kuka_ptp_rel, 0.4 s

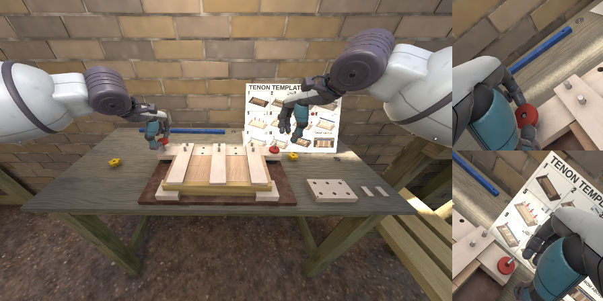R joints 123 51 -70 116 70 -80 44, 734 -130 170, 0 0 -100, 94 34 0, 40, tips 21 28 153, 30 88 154, 6 88 155. L joints 146 72 -106 122 66 -68 58, 701 329 104, 0 0 -100, -100 -4 0, 19, tips 24 -30 133, 25 -85 135, 9 -55 81. Torso joints 285. Camera 262 13 428, 79 12 -60, 15 -99 0

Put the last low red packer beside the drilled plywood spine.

R: PTP_REL {A1 0.64, A2 -0.13, A3 0.32, A4 -0.10, A5 0.43, A6 -0.49, A7 -0.07}
R: GRIP(39.8)
L: PTP_REL {A1 2.83, A2 -0.18, A3 -3.65, A4 -0.02, A5 -0.18, A6 1.37, A7 0.55}
L: GRIP(15.5)
SET_torso({t1 -6.1})
